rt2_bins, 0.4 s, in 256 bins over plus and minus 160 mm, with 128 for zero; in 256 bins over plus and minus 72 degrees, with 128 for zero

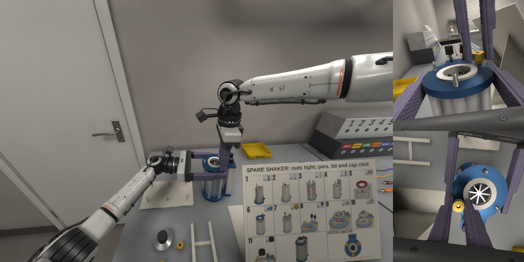R 519 -113 199, 0 0 -100, 100 -3 0, 20. L 555 -115 164, -3 -100 0, -100 3 0, 100. Base. Camera 161 -3 538, 87 -4 -48, -4 -100 0

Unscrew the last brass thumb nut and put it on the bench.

0 129 129 128 128 128 212 235 128 128 128 128 128 128 75 128 128 128
